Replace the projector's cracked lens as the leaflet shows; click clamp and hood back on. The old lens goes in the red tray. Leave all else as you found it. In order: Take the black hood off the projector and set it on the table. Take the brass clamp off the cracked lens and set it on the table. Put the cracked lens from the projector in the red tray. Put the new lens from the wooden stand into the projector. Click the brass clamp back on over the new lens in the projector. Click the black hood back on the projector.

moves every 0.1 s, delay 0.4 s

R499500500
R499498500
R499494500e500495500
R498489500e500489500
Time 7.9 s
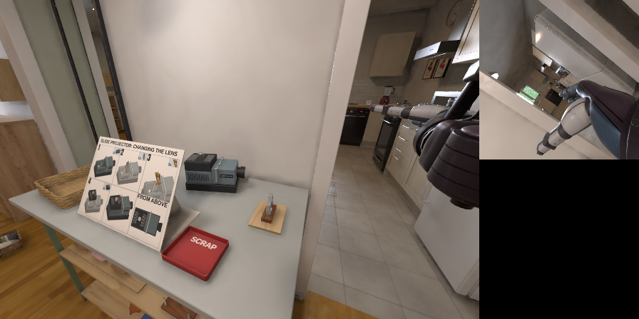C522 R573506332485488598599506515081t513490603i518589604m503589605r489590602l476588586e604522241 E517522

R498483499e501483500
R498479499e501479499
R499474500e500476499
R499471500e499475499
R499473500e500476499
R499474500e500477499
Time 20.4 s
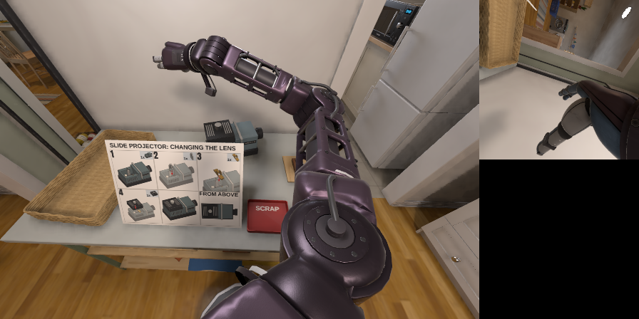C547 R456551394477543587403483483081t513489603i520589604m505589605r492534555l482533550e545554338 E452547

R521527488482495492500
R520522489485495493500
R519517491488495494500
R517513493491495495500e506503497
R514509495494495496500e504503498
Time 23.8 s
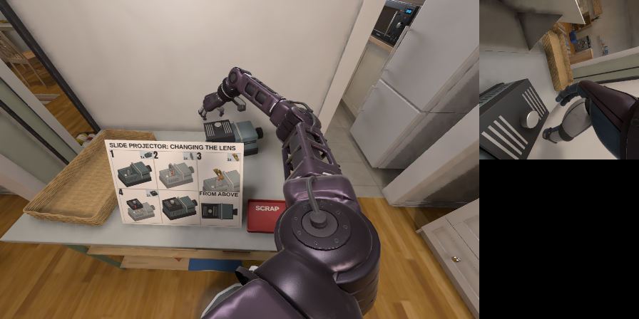C547 R475600404488589544403499476052t513507605i520571605m505572605r492534555l482533550e537566339 E452547

R500513499
hold
hold
hold
hold
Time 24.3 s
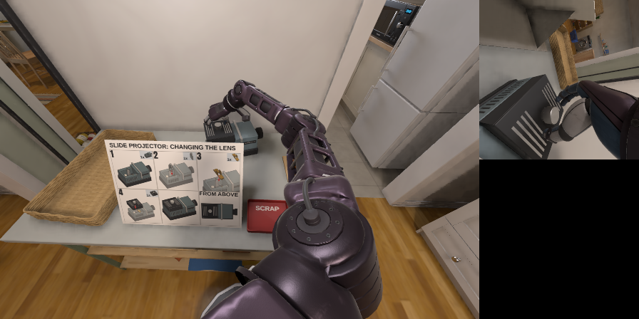C547 R478610404488589544403499476052t513507605i520571605m505572605r492534555l482533550e541570337 E452547

hold
hold
R500499498
R499498497
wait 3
Rt500505500i500495500m500495500
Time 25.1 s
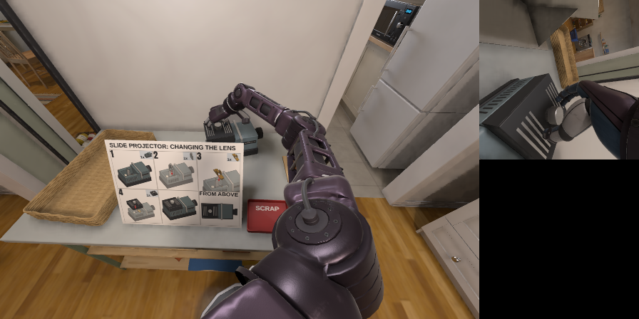C547 R478612404489589545403499477052t513507605i520571605m505572605r492534555l482533550e541570337 E452547

R500499499
Ri500495500m500495500
Rt500504500i500495500m500495500
Rt500504500i500495500m500495500
Rt500504500i500495500m500495500
Rt500504500i500495500m500495500
Rt500504500i500495500m500495500
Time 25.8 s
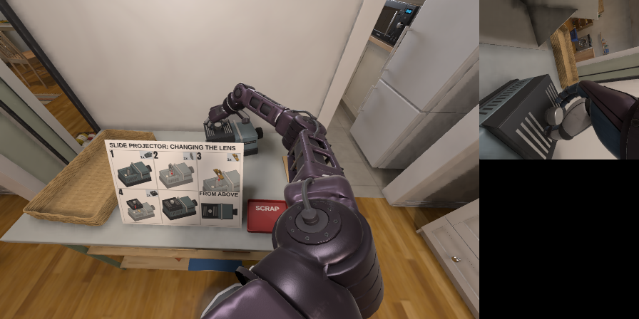C547 R478611403489589545403499477044t513511605i520567605m505567605r492534555l482533550e541570337 E452547

Rt500505500i500495500m500495500
Rt500505500i500495500m500495500
Rt500500499i500495500m500495500
Rt500502500i500499500m500499500
Rt501515496i499494498m500494497r500500499l500500499
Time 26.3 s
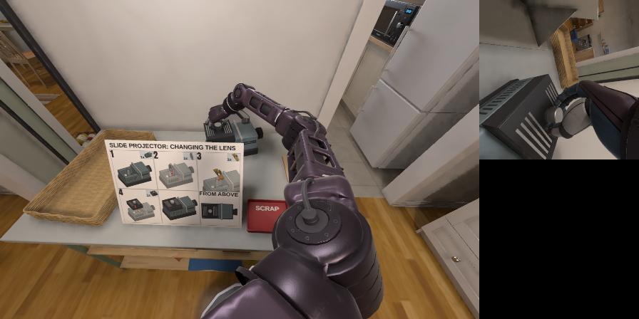C547 R478611403489589545403499477031t513516605i520559605m505559605r492534555l482533550e541570337 E452547

Rt502527492i499490496m500490495r500500497l500500498
Rt503533488i498486495m499486494
Rt503531488m499486494l501500498
Rt503531488i498485495m499485493r500500498l501501498
Rr500500498
Rr500500498l500500498
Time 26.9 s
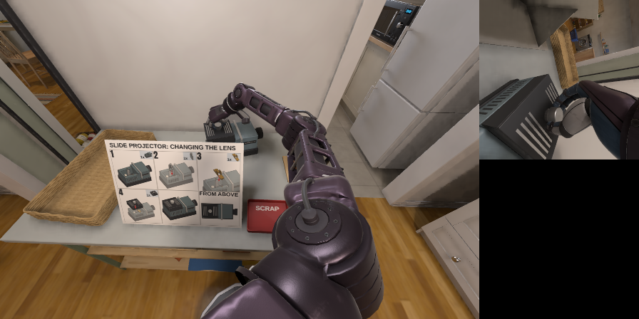C547 R478611403489589545403499477023t513519604i520555605m505555605r492534554l482533549e541570337 E452547

hold
R499496499r500500498l500500498
R499492499
R499486499
R500479498t502531488r500501498l500501499
R506474499
R513468501500501500500
